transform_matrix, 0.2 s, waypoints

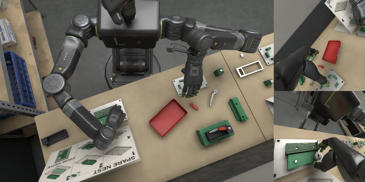R 484 -66 56, 0 0 -100, -95 30 0, 43, tips 15 19 124, 24 78 125, 6 75 126, -10 41 63, -21 39 58. L 340 254 203, 0 0 -100, -100 -2 0, 96, tips 15 12 123, 21 -106 124, 4 -106 125, -13 -107 122, -28 -104 102. Base. Camera 574 45 1009, -23 0 -97, -1 100 0
right matrix: -0.301 -0.954 -0.002 0.484 -0.954 0.301 0.002 -0.066 -0.002 0.002 -1.000 0.056; gripper: 0.043; thumb: 0.015 0.019 0.124; index: 0.024 0.078 0.125; middle: 0.006 0.075 0.126; ring: -0.010 0.041 0.063; little: -0.021 0.039 0.058
left matrix: 0.018 -1.000 0.001 0.340 -1.000 -0.018 -0.001 0.254 0.001 -0.001 -1.000 0.203; gripper: 0.096; thumb: 0.015 0.012 0.123; index: 0.021 -0.106 0.124; middle: 0.004 -0.106 0.125; ring: -0.013 -0.107 0.122; little: -0.028 -0.104 0.102
base: 0.000 0.000 0.000

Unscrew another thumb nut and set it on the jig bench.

right matrix: -0.375 -0.927 -0.002 0.484 -0.927 0.375 0.002 -0.066 -0.001 0.003 -1.000 0.057; gripper: 0.044; thumb: 0.015 0.018 0.124; index: 0.024 0.079 0.125; middle: 0.006 0.075 0.125; ring: -0.010 0.041 0.065; little: -0.021 0.039 0.059
